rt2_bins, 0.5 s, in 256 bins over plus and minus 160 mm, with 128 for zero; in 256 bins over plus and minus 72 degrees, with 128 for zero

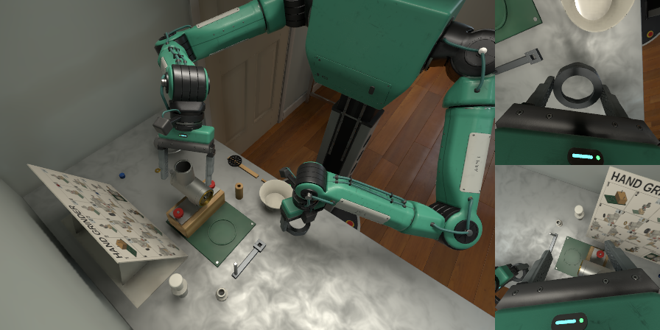R 672 -132 344, 40 22 -89, 50 -87 1, 93. L 479 89 112, 0 0 -100, -87 50 0, 80. Base. Camera 890 218 864, -50 -39 -77, -63 77 2

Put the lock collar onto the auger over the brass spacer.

0 128 129 128 128 128 128 39 128 129 128 128 128 128 94 129 103 116
